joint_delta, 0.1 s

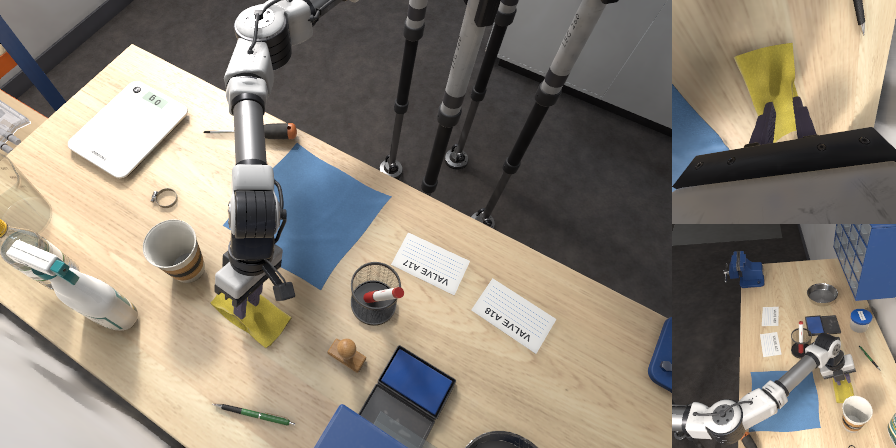R joints -27 90 -88 58 -105 77 -45, 665 608 36, 26 24 -93, 69 63 36, 25. Torso joints 629. Camera 549 903 855, -7 -45 -89, -98 21 -3

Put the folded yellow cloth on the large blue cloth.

R476521522447563582458500
